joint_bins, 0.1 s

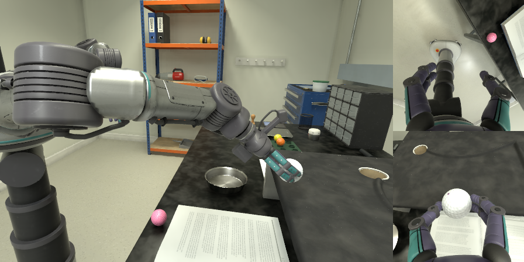R joints 147 72 21 88 60 46 -25, 410 -496 250, 62 -46 -64, -61 -80 -1, 38, tips 0 -27 96, 8 21 97, -8 22 97. L joints 117 13 85 111 115 74 5, 239 -32 261, 0 -15 -99, 0 -99 15, 61, tips 0 37 97, 8 -36 97, -8 -36 97. Torso joints 321. Camera 65 -697 433, 55 78 -30, 82 -57 2

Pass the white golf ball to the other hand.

126 143 143 149 119 135 119 70 128 128 128 128 128 128 128 128 128 117 143 130 130 122 113 117 190 128 128 128 128 128 128 128 128 128 127
